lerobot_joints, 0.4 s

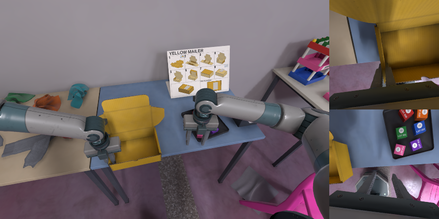R joints 52 47 -68 121 65 -96 80, 486 -237 881, 0 0 -100, -23 -97 0, 58. L joints 87 30 -125 112 72 -58 -91, 496 149 819, -1 0 -100, 1 -100 0, 9. Torso joints 788. Base. Camera 134 -18 1514, 67 -14 -73, -21 -98 0
{"right_j1.pos": 51.9, "right_j2.pos": 47.4, "right_j3.pos": -68.1, "right_j4.pos": 120.5, "right_j5.pos": 64.8, "right_j6.pos": -95.8, "right_j7.pos": 80.1, "right_grip.pos": 45, "left_j1.pos": 87.3, "left_j2.pos": 29.7, "left_j3.pos": -124.9, "left_j4.pos": 112.0, "left_j5.pos": 72.3, "left_j6.pos": -57.8, "left_j7.pos": -91.3, "left_grip.pos": 7, "t1.pos": 788.3, "forward.pos": 0.0, "left.pos": 0.0, "turn_left.pos": 0.0}

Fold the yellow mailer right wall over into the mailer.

{"right_j1.pos": 50.6, "right_j2.pos": 48.6, "right_j3.pos": -66.9, "right_j4.pos": 120.1, "right_j5.pos": 64.4, "right_j6.pos": -95.3, "right_j7.pos": 85.3, "right_grip.pos": 45, "left_j1.pos": 87.3, "left_j2.pos": 29.7, "left_j3.pos": -124.9, "left_j4.pos": 112.1, "left_j5.pos": 72.1, "left_j6.pos": -57.7, "left_j7.pos": -91.2, "left_grip.pos": 0, "t1.pos": 788.4, "forward.pos": 0.0, "left.pos": 0.0, "turn_left.pos": 0.0}
